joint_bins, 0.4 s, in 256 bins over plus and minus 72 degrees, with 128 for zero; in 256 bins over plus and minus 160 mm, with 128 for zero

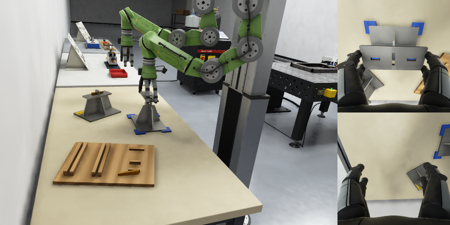R joints 28 -18 87 46 117 152 -1, 444 -391 236, 0 0 -100, 0 100 0, 126, tips 18 -74 147, 18 74 147, -18 74 147, -18 -74 147. L joints -35 -13 52 74 119 149 66, 400 -31 147, -1 0 -100, -2 100 0, 126, tips 18 75 145, 18 -76 145, -18 -76 145, -18 75 145. Torso joints 818. Base. Camera 692 1121 539, -31 -88 -37, -95 30 8

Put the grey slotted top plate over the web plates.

128 128 128 128 128 128 128 255 128 128 128 128 128 128 128 128 128 128 128 128 128 129 123 130 132 124 132 243 128 125 128 128 133 128 128 133 128 128 123 128 128 128 128 128
